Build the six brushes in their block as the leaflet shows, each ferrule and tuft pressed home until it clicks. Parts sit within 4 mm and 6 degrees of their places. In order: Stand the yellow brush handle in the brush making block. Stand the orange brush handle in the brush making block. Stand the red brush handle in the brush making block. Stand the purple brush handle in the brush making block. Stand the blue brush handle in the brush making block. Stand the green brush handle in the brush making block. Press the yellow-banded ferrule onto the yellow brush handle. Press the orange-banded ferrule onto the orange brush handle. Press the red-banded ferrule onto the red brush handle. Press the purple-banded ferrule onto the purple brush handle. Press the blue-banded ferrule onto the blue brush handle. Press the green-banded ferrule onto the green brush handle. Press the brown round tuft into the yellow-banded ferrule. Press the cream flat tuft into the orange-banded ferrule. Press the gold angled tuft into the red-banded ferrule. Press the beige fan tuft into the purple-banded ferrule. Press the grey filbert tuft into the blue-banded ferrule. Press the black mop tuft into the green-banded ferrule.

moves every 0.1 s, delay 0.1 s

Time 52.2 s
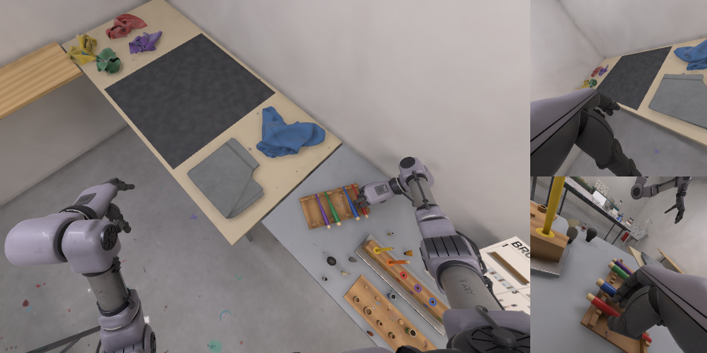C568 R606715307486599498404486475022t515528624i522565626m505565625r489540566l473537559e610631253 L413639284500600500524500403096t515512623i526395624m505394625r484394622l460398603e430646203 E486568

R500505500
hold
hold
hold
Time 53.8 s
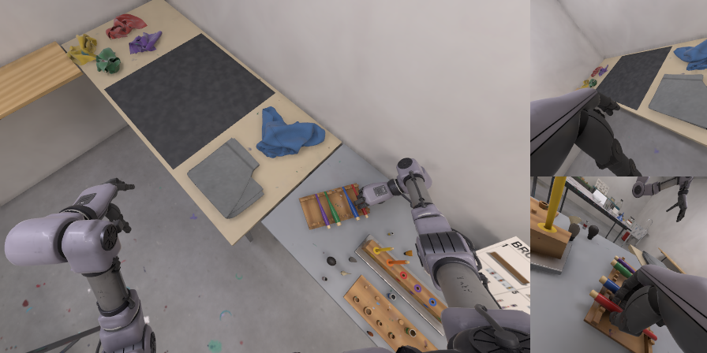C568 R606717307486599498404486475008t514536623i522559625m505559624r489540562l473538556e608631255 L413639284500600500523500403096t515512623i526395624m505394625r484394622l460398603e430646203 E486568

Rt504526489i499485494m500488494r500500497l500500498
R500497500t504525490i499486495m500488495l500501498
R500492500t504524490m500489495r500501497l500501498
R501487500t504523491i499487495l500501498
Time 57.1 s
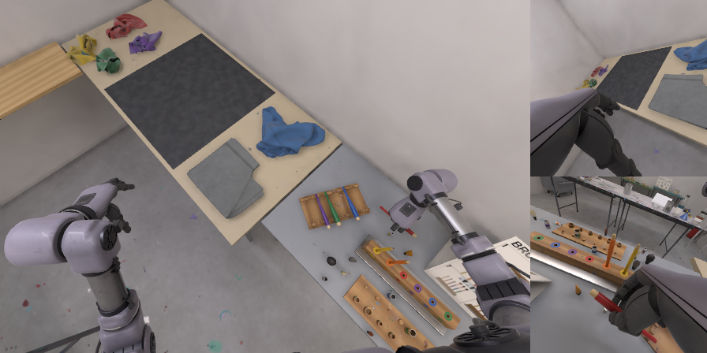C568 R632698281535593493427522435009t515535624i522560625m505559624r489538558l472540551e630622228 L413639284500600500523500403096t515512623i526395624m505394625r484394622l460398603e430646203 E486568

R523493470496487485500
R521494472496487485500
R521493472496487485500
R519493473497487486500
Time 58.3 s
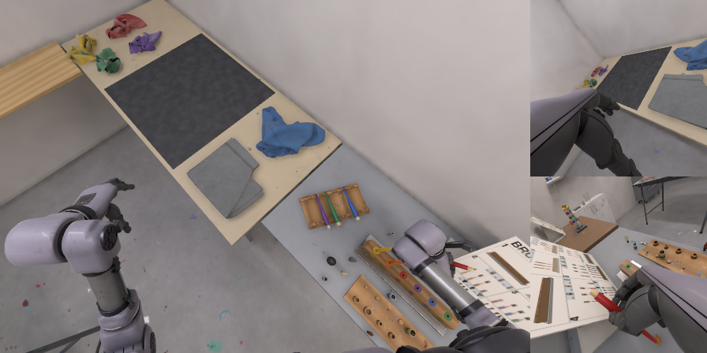C568 R656688249581556518496536407009t515535624i522560625m505559624r489538558l472540550e629619196 L413639284500600500524500403096t515512623i526395624m505394625r484394622l460398603e430646203 E486568

R501495482497487486500
R499495483497486486500
R497495485497486485500
R494496486497486485500
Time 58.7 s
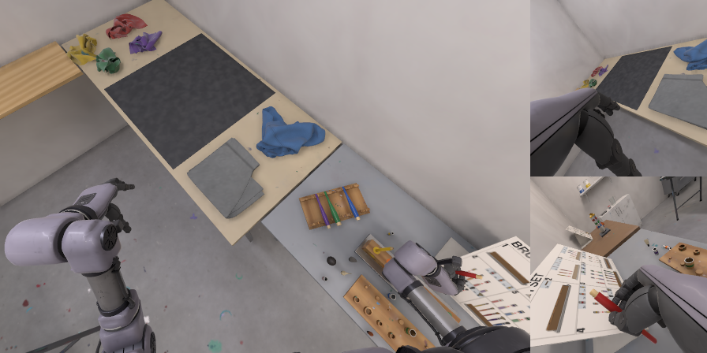C568 R657685242586540531520530407009t515535624i522560625m505559624r489538558l472540550e619623184 L413639284500600500524500403096t515512623i526395624m505394625r484394622l460398603e430646203 E486568

R490496487497486485500
R488495489497486485500
R486496492497487485500
R483496493497487486500
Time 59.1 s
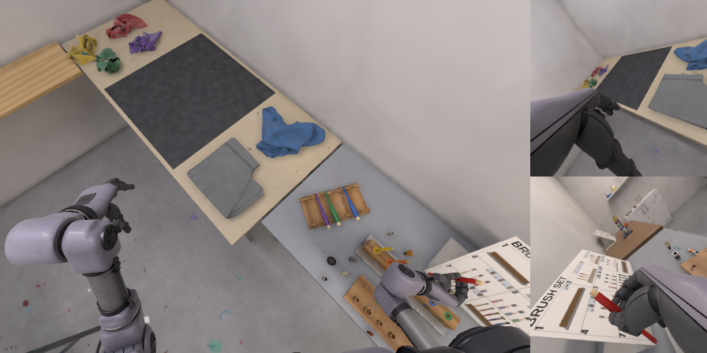C568 R653682238585523547544519412009t515535624i522560625m505559624r489538558l472540550e608625174 L413639284500600500524500403096t515512623i526395624m505394625r484394622l460398603e430646203 E486568

R478496496497486486500
R474497498497486486500
R467499502498488488500
R461501506498490490500
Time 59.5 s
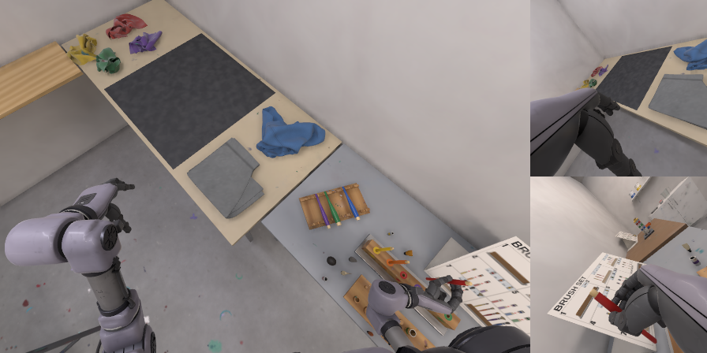C568 R645680236578509562562504422009t515535624i522560625m505559624r489538558l472540550e599627169 L413639284500600500524500403096t515512623i526395624m505394625r484394622l460398603e430646203 E486568

R463505507
R471509507
R484512505
R494514503
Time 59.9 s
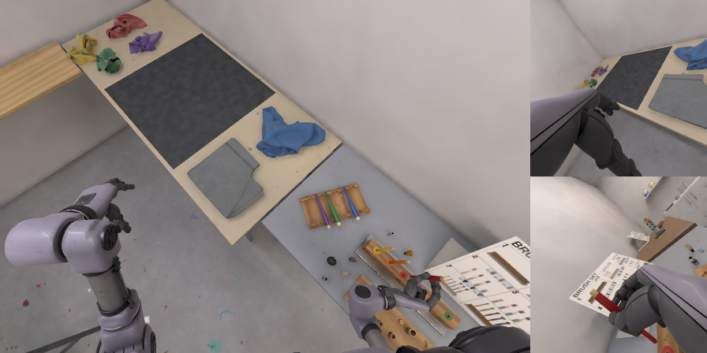C568 R630682239573504568568497427009t515535624i522560625m505559624r489538558l472540550e587632168 L413639284500600500524500403096t515512623i526395624m505394625r484394622l460398603e430646203 E486568

R499510500
hold
hold
hold
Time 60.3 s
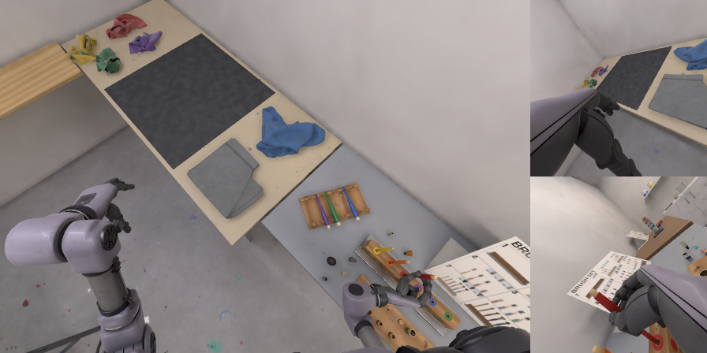C568 R628686240573504568568497427009t515535624i522560625m505559624r489538558l472540550e584634170 L413639284500600500524500403096t515512623i526395624m505394625r484394622l460398603e430646203 E486568

R501501500500500499500
R501503500
R501504500500500499500
hold
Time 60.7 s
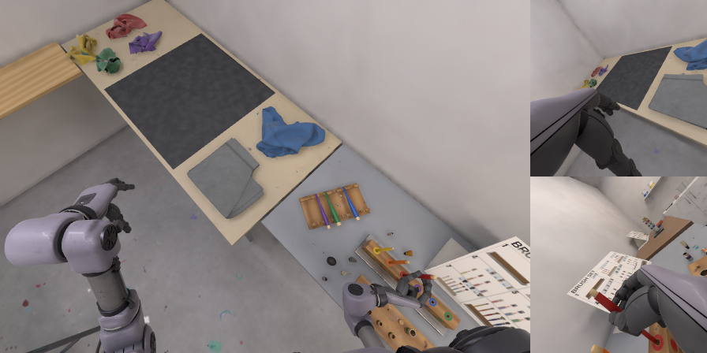C568 R628686239573503568568496427009t515535624i522560625m505559624r489538558l472540550e584634171 L413639284500600500523500403096t515512623i526395624m505394625r484394622l460398603e430646203 E486568

R500502500
hold
R500502500
hold
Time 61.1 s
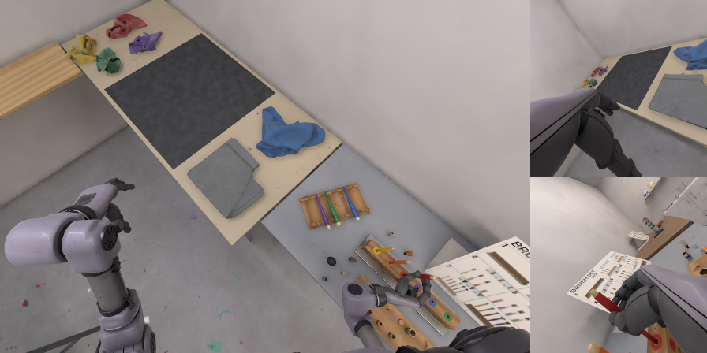C568 R628687239573503568568496427009t515535624i522560625m505559624r489538558l472540550e584635172 L413639284500600500523500403096t515512623i526395624m505394625r484394622l460398603e430646203 E486568

R500501500
R500501500
R500502500
R500502500
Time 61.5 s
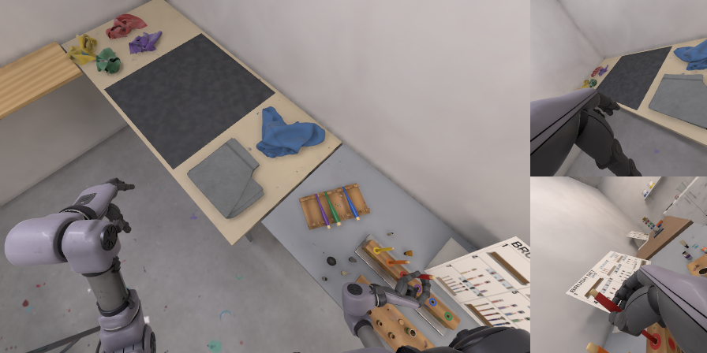C568 R628688239573503568568496427009t515535624i522560625m505559624r489538558l472540550e584635172 L413639284500600500523500403096t515512623i526395624m505394625r484394622l460398603e430646203 E486568

R500503500
R500504500
R500505500
R500506500
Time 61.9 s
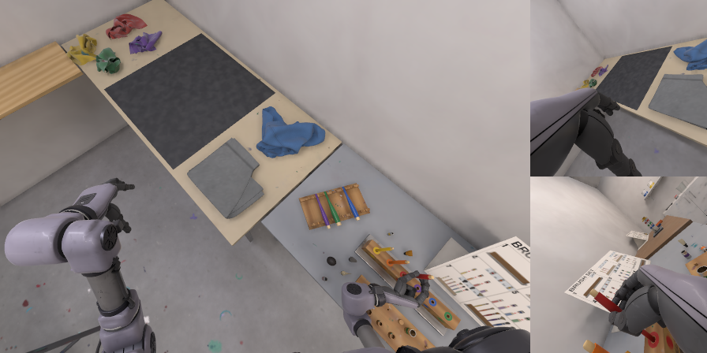C568 R628689239573503568568496427009t515535624i522560625m505559624r489538558l472540550e584636173 L413639284500600500523500403096t515512623i526395624m505394625r484394622l460398603e430646203 E486568

R500506500
R500505500
R500505500
R500506500
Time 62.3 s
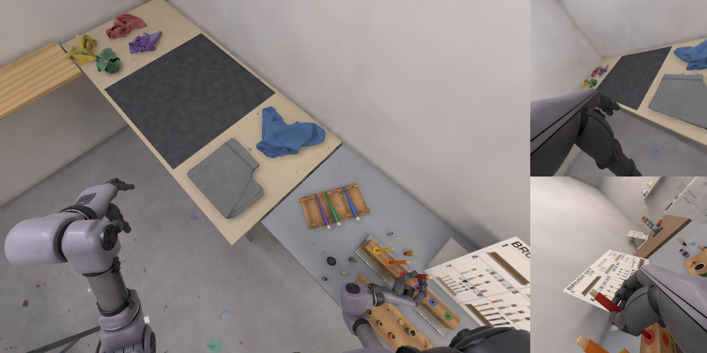C568 R628692239573503568568496427009t515535624i522560625m505559624r489538558l472540550e583637174 L413639284500600500523500403096t515512623i526395624m505394625r484394622l460398603e430646203 E486568

R500506500
R500506500
R500505500
R499505500
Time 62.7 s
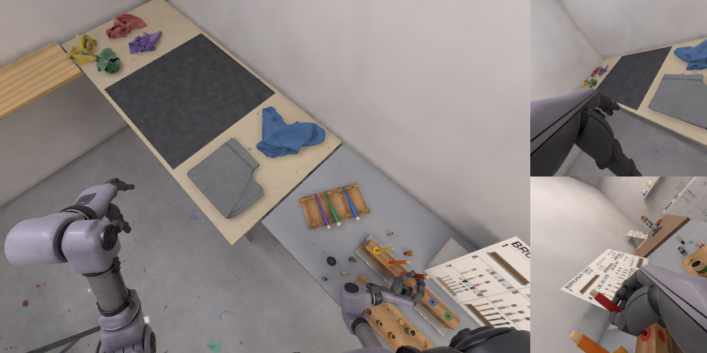C568 R628694239573503568568496427009t515535624i522560625m505559624r489538558l472540550e583638176 L413639284500600500524500403096t515512623i526395624m505394625r484394622l460398603e430646203 E486568

R499505500
R500506500
R500506500
R500505500
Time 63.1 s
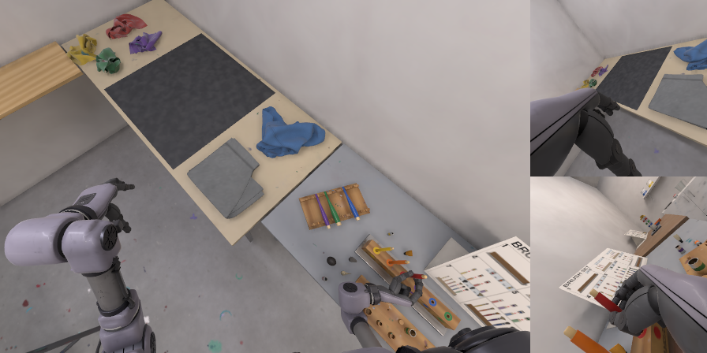C568 R628696239573503568568496427009t515535624i522560625m505559624r489538558l472540550e582639177 L413639284500600500523500403096t515512623i526395624m505394625r484394622l460398603e430646203 E486568

R500504500
hold
R500500500
hold
hold
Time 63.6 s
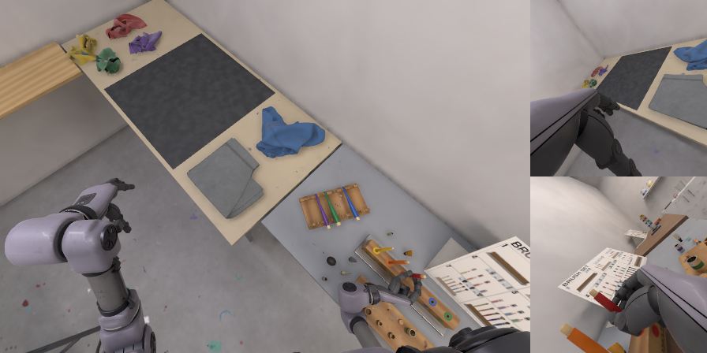C568 R628697239573503568568496427009t516535624i522560625m505559624r489538558l472540550e582639178 L413639284500600500523500403096t515512623i526395624m505394625r484394622l460398603e430646203 E486568

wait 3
Rt502520492i499488496m500491496
Rt501509497i500495498m500496498
Rt500499500i500500499m500501500
Ri500501500
Rm500501500
Rt500500499i500501500m500501500
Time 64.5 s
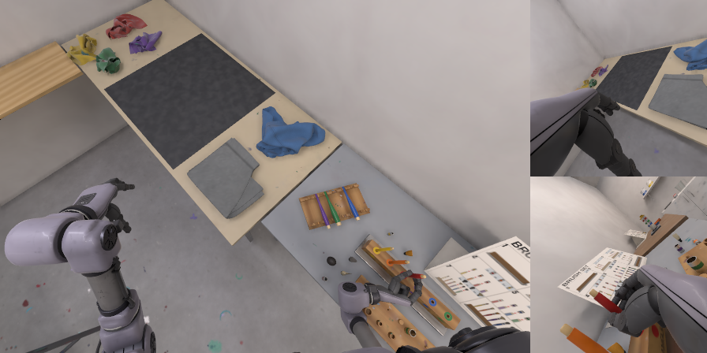C568 R628697239573503568568496427012t516533624i522561625m505560624r489538558l472540550e582639178 L413639284500600500523500403096t515512623i526395624m505394625r484394622l460398603e430646203 E486568

Rt500499500i500501500m500502500
Rt500495500i500505500m500505500r500500501l500499501
Rt500494500r500501504l500499504
Rt500495500i500503500r500501505l501498506
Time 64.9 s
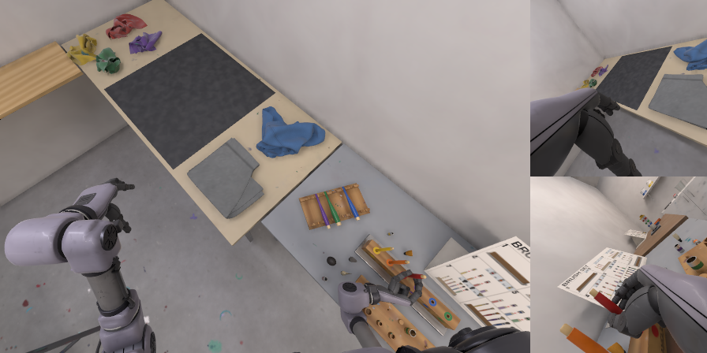C568 R628697239573503568568496427016t516532624i522563625m505563624r489538558l472540551e582639178 L413639284500600500523500403096t515512623i526395624m505394625r484394622l460398603e430646203 E486568

Rt499498501m500502501r500501505l500498506
R495499496r500501504l500499505
R489499489r500501503
R487499482501503503500
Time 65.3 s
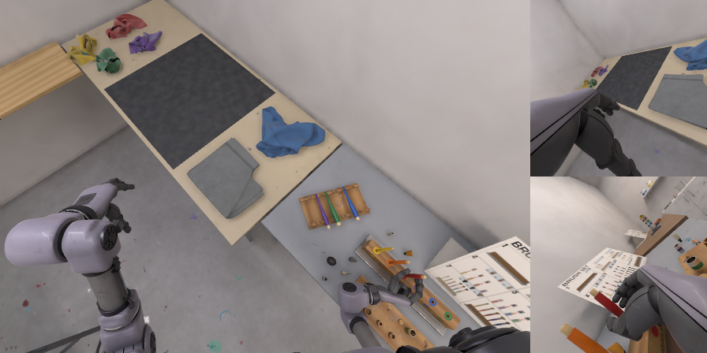C568 R628697239573503568568496427024t515527624i522566625m505566625r489539564l473537558e581639177 L413639284500600500523500403096t515512623i526395624m505394625r484394622l460398603e430646203 E486568

R490498478502506506500
R495495474503509510500
R499493469504512513500
R501492465504513514500
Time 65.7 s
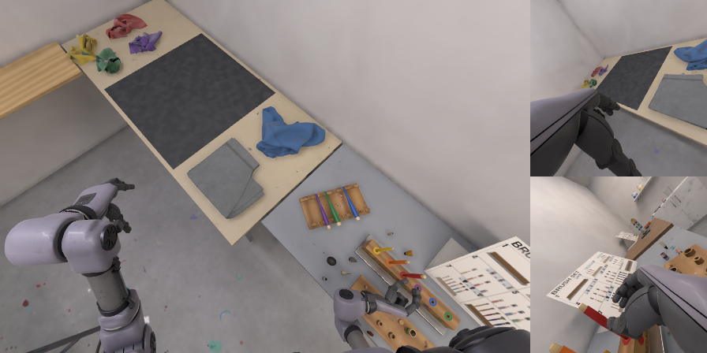C568 R624696230577507563563503422024t515527625i522566625m505567625r489540566l473538559e578636171 L413639284500600500523500403096t515512623i526395624m505394625r484394622l460398603e430646203 E486568

R501492466504513514500
R501493469504513514500
R500493473505514514500
R499494478505513513500
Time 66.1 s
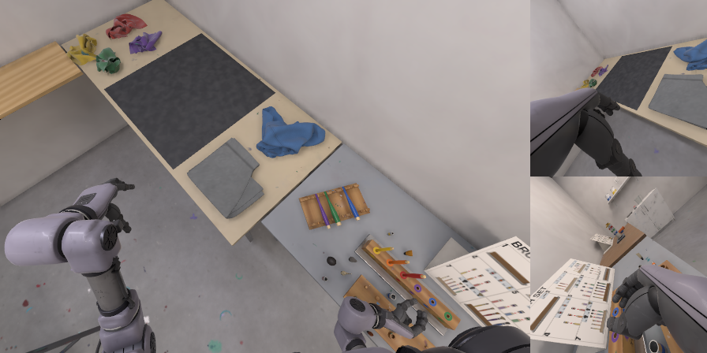C568 R624694215585521548545520413024t515527625i522566625m505567625r489540566l473538559e576627160 L413639284500600500523500403096t515512623i526395624m505394625r484394622l460398603e430646203 E486568

R497494482504513513500
R495495487504513514500
R494496491504513514500
R493497496504513514500
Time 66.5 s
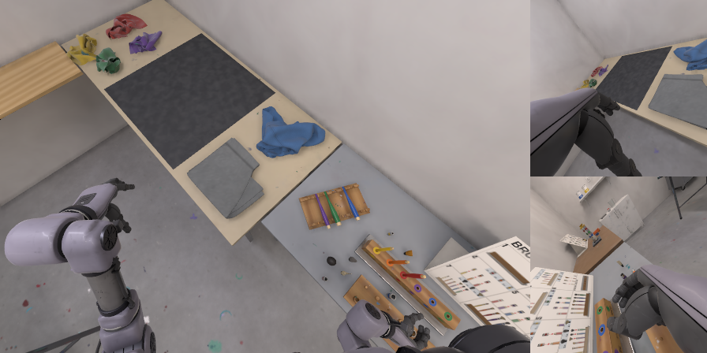C568 R623692207587536534522532408024t515527625i522566625m505567625r489540566l473538559e577621154 L413639284500600500523500403096t515512623i526395624m505394625r484394622l460398603e430646203 E486568

R492498501504513513500
R489498505504513514500
R488499509504513514500
R486500514504513514500
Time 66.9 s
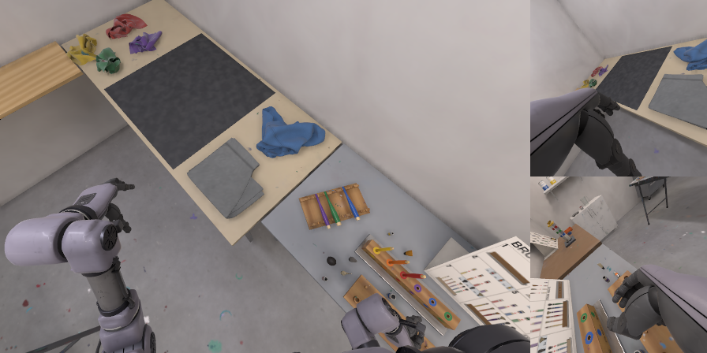C568 R619691206583552520497540408024t515527625i522566625m505567625r489540566l473538559e579620153 L413639284500600500523500403096t515512623i526395624m505394625r484394622l460398603e430646203 E486568

R485502519504513514500
R483503524504513514500
R482503528504513514500
R479504533504514514500
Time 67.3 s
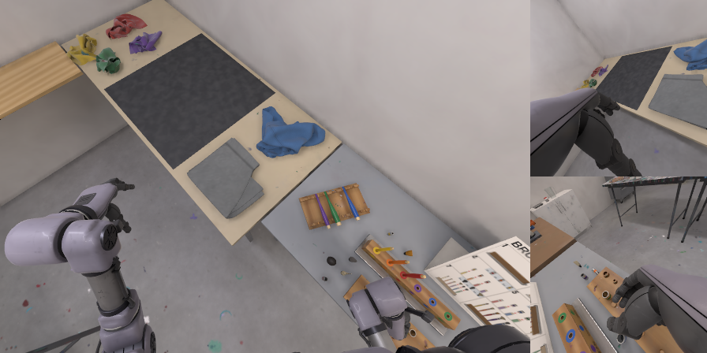C568 R612693213574567509472542414024t515527625i522566625m505567625r489540566l473538559e586624159 L413639284500600500523500403096t515512623i526395624m505394625r484394622l460398603e430646203 E486568

R477505537504514514500
R476507541504513514500
R475508545504513514500
R476508548504513514500
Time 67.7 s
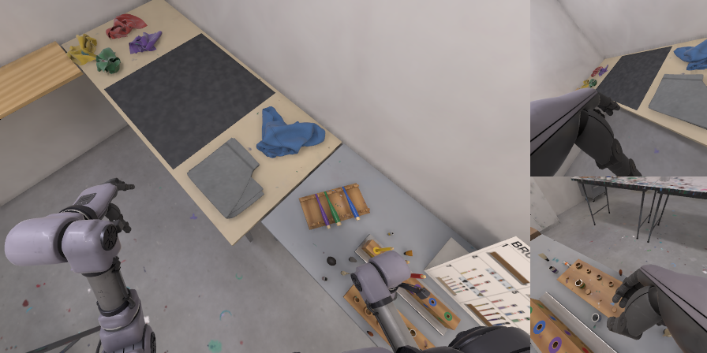C568 R602695227559580501448539424024t515527625i522566625m505567625r489540566l473538559e595632172 L413639284500600500524500403096t515512623i526395624m505394625r484394622l460398603e430646203 E486568

R475508549504513514500
R475509550504513513500
R475510552504512513500
R475510552504512513500
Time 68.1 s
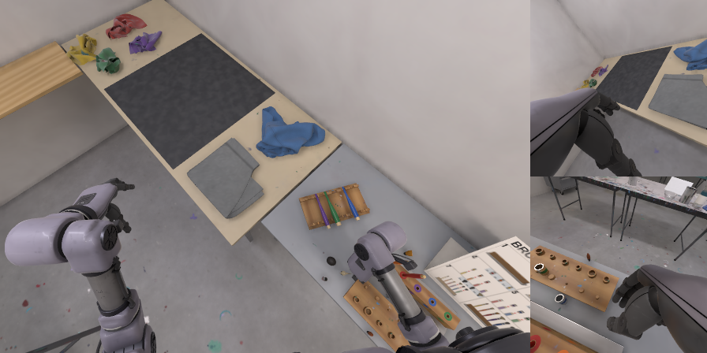C568 R591699247543590496429531437024t515527625i522566625m505567625r489540566l473538559e602638190 L413639284500600500524500403096t515512623i526395624m505394625r484394622l460398603e430646203 E486568

R476509552504511512500
R476509550504511511500
R475509552505511511500
R476509550504511511500
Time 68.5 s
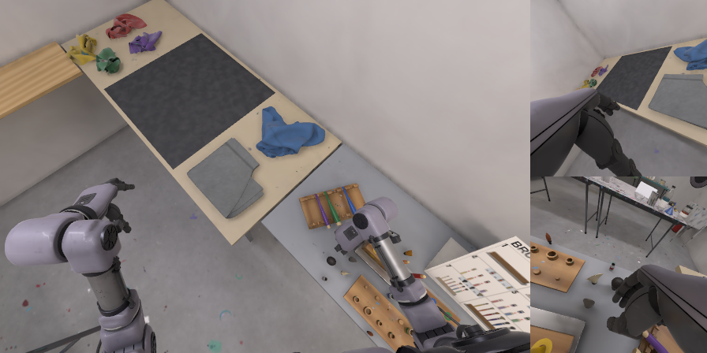C568 R580703268526596495416521450024t515527625i522566625m505567625r489540566l473538559e601643208 L413639284500600500524500403096t515512623i526395624m505394625r484394622l460398603e430646203 E486568

R477510549504511512500
R480509544504510511500
R484508537504509510500
R489507526503508508500
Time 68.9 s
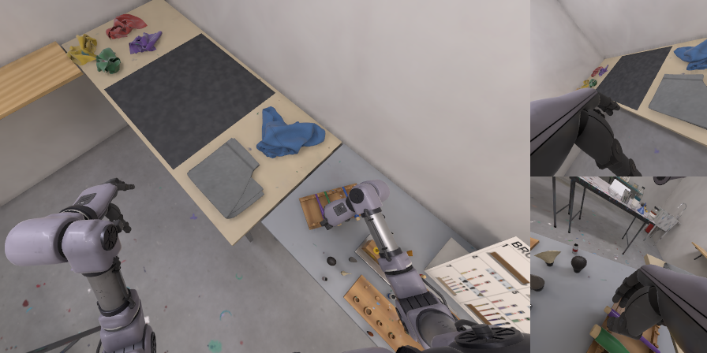C568 R569707288510599497407508464024t515527625i522566625m505567625r489540566l473538559e596646223 L413639284500600500524500403096t515512623i526395624m505394625r484394622l460398603e430646203 E486568

R494506516503507507500
R498504507502504504500
hold
R499501500501500501500
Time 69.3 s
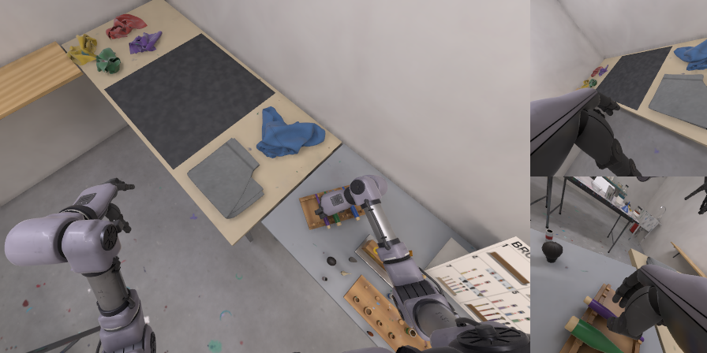C568 R566709296500600500404500473024t515527625i522566625m505567625r489540566l473538559e596645228 L413639284500600500523500403096t515512623i526395624m505394625r484394622l460398603e430646203 E486568

hold
hold
R500503500
R500508500
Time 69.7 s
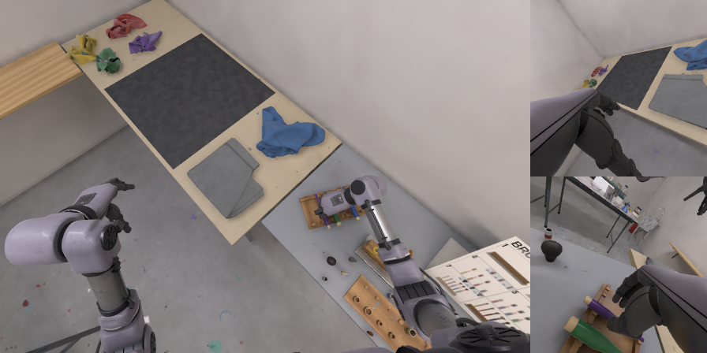C568 R566709296500600501404500473024t515527625i522566625m505567625r489540566l473538559e596645227 L413639284500600500523500403096t515512623i526395624m505394625r484394622l460398603e430646203 E486568

R499513499
R499515499
R500514500
R500511500
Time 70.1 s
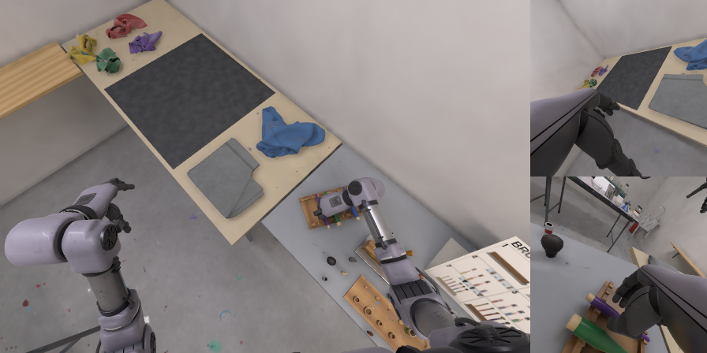C568 R565714296499600501404500473024t515527625i522566625m505567625r489540566l473538559e594646228 L413639284500600500524500403096t515512623i526395624m505394625r484394622l460398603e430646203 E486568

R500506500
hold
hold
Rt500502500m500499500
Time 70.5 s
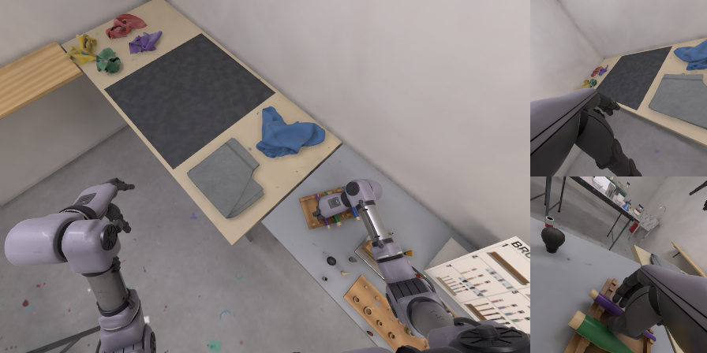C568 R565717296499600501404500473024t515527625i522566625m505567625r489540566l473538559e593646229 L413639284500600500523500403096t515512623i526395624m505394625r484394622l460398603e430646203 E486568

Rt500505500i500497500m500496500
Rt500506500i500496500m500495500
Rt500506500i500496500m500495500
Ri500496500m500495500
Rt500501500i500495500m500499500
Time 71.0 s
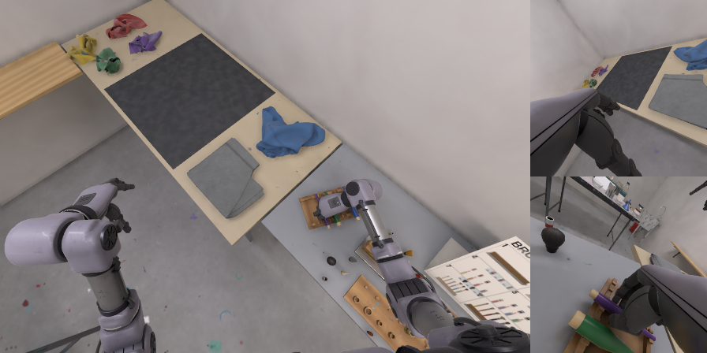C568 R565717296500600501404500473015t515532625i522563625m505562626r489540566l473538559e593646229 L413639284500600500523500403096t515512623i526395624m505394625r484394622l460398603e430646203 E486568

Rt501510497i500497499m500496498
Rt502520492i499493497m500492495r500500497l500500498
Rt503524490i499491496m500490495
Rt502520493r500500497l500500497
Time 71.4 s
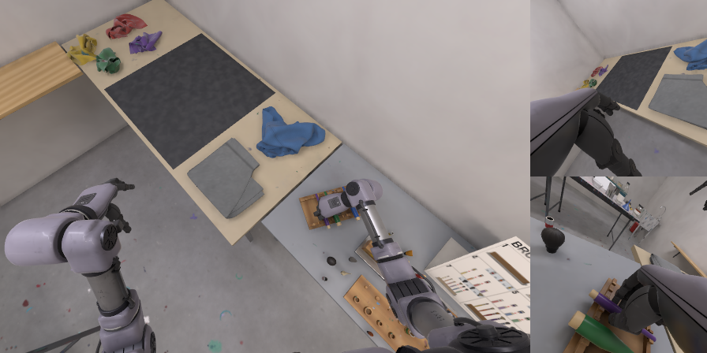C568 R565717296500600501404500473012t515534624i522562625m505561625r489540565l473538559e593646229 L413639284500600500523500403096t515512623i526395624m505394625r484394622l460398603e430646203 E486568

Rt503521492i499489496m500489495r500500497
Rt503523491i499488496m500488495l500500498
Rr500500497l500500498
R500497500r500501497l500500498
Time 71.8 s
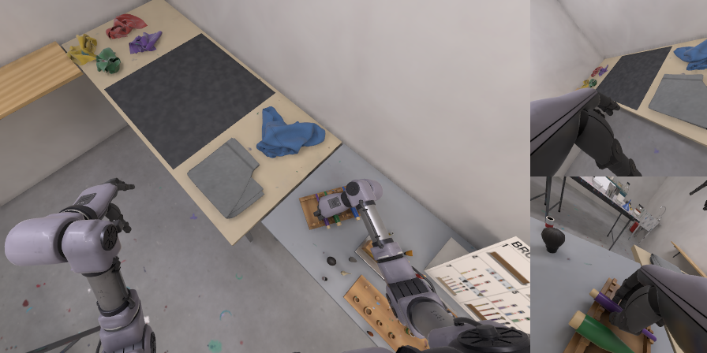C568 R565717296500600501404500473011t515535624i522562625m505561625r489540561l473538556e593646229 L413639284500600500523500403096t515512623i526395624m505394625r484394622l460398603e430646203 E486568

R500493500l500501498
R500489500t503522491r500501497l500501498
R500486500
R500486500
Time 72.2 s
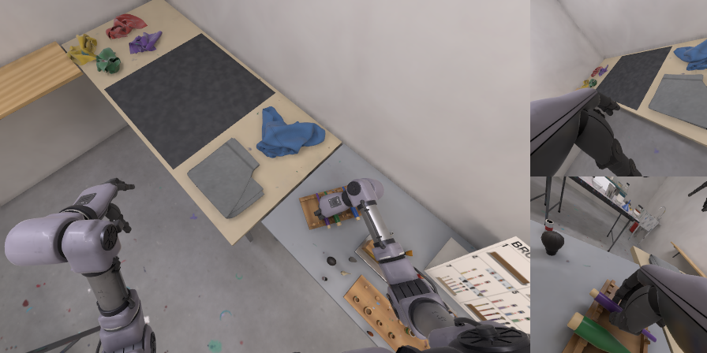C568 R565714296500600501404500473011t515535624i522562625m505560625r488541558l473539553e594646228 L413639284500600500523500403096t515512623i526395624m505394625r484394622l460398603e430646203 E486568

R500488499t503522492i499489497m500489496r500501499l500501499
R500493500
R500497500
Rt503520493i499490497m500490496r500501500l500501499
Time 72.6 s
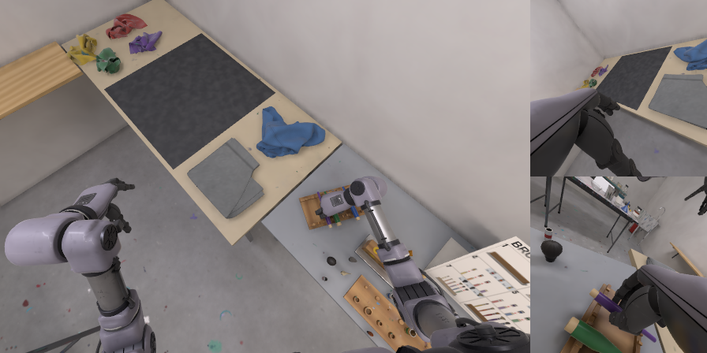C568 R566709296500600501404500473011t515535624i522562625m505560625r488542556l472539552e596645227 L413639284500600500523500403096t515512623i526395624m505394625r484394622l460398603e430646203 E486568

Rt502518494i499491497m500491496
Rt503517494m500492496r500497502
hold
Ri499492497r500496502
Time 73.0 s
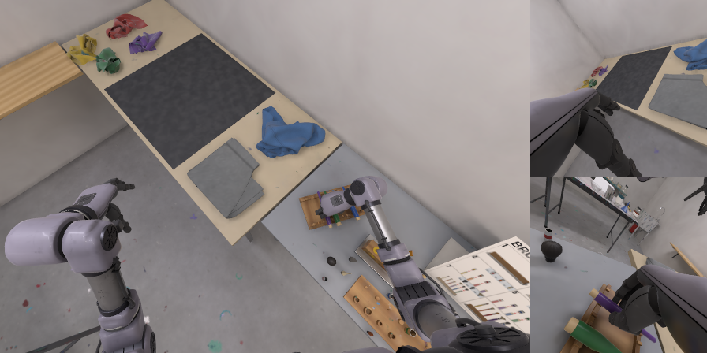C568 R565709296500600501404500473011t515535624i522561625m505560625r488542556l472540551e596645227 L413639284500600500523500403096t515512623i526395624m505394625r484394622l460398603e430646203 E486568

hold
hold
Rt501518494r500499500
hold
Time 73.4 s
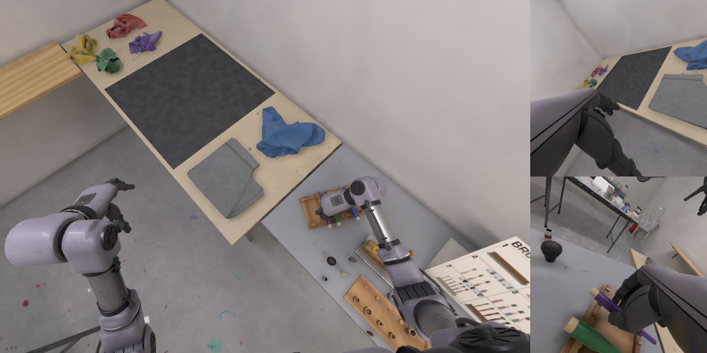C568 R565709296500600501404500473011t516535624i522562625m505560625r489538558l472540551e596645227 L413639284500600500523500403096t515512623i526395624m505394625r484394622l460398603e430646203 E486568

hold
hold
hold
R504498493499497497500
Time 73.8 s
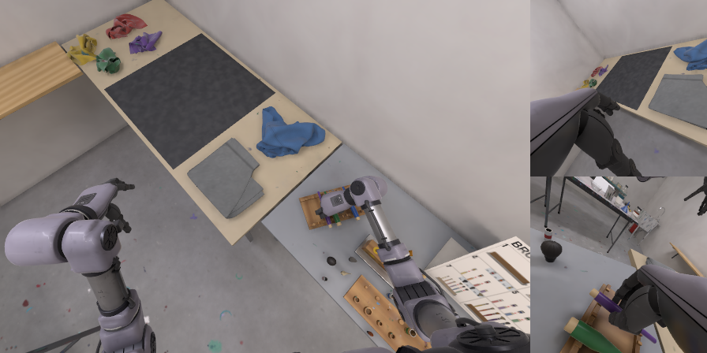C568 R565709296500600501404500473011t515535624i522562625m505560625r489538558l472540551e596645227 L413639284500600500523500403096t515512623i526395624m505394625r484394622l460398603e430646203 E486568

R510496485497494493500
R518494473496492490500
R525493464496491490500
R530492458495491490500
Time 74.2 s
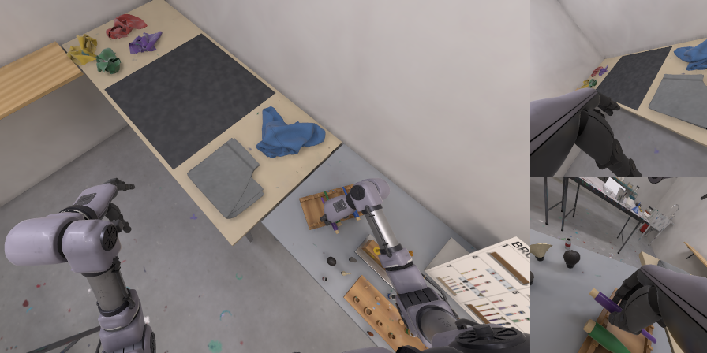C568 R571707288510599498407508465011t515535624i522562625m505560625r489538558l472540551e597645224 L413639284500600500523500403096t515512623i526395624m505394625r484394622l460398603e430646203 E486568

R533491454495491490500
R532491456495491490500
R533491455495491490500
R533491456495491490500
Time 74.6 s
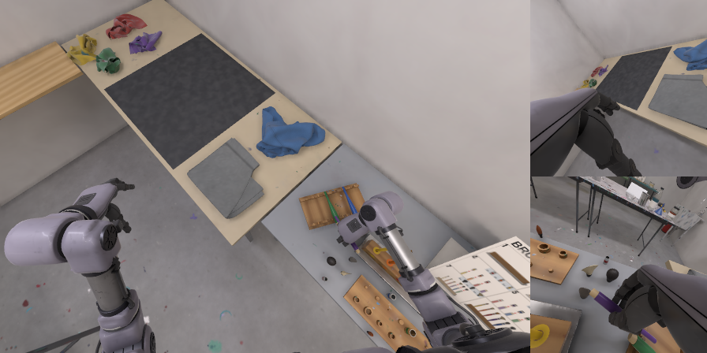C568 R585703269524597494414519452011t515535624i522562625m505560625r489538558l472540551e608640211 L413639284500600500523500403096t515512623i526395624m505394625r484394622l460398603e430646203 E486568

R534490455495491489500
R533490456495491489500
R533490456495491489500
R534490456495490489500
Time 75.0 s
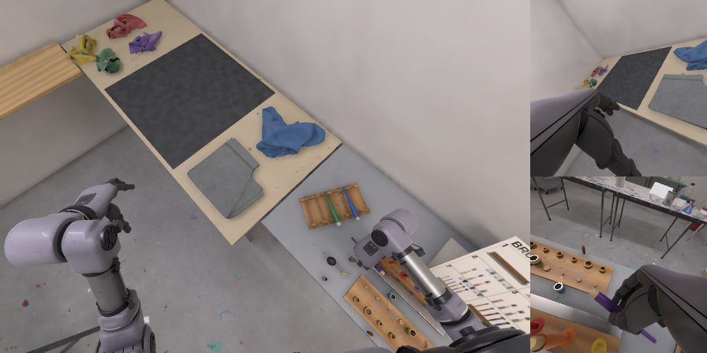C568 R599699250540591492425528440011t515535624i522562625m505560625r489538558l472540551e619630200 L413639284500600500523500403096t515512623i526395624m505394625r484394622l460398603e430646203 E486568

R534490457495490489500
R533490458494489488500
R534489459494488487500
R532489460494488487500
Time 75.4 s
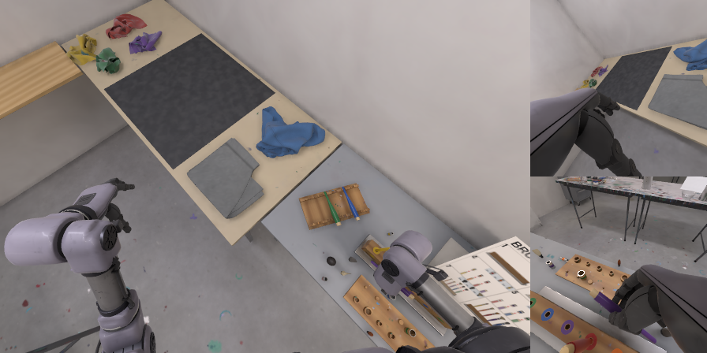C568 R614694232556583493440534427011t515535624i522562625m505560625r489538558l472540551e627618189 L413639284500600500523500403096t515512623i526395624m505394625r484394622l460398603e430646203 E486568

R531489462494488486500
R529489465494488486500
R528489468494488485500
R527489473494488485500
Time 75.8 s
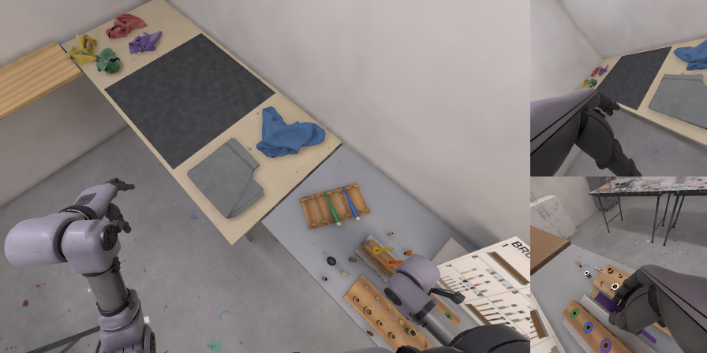C568 R628689217571570498461537416011t515535624i522562625m505560625r489538558l472540551e626612177 L413639284500600500523500403096t515512623i526395624m505394625r484394622l460398603e430646203 E486568

R523490478494487485500
R520491482494487485500
R516491486494487485500
R513492492494487485500
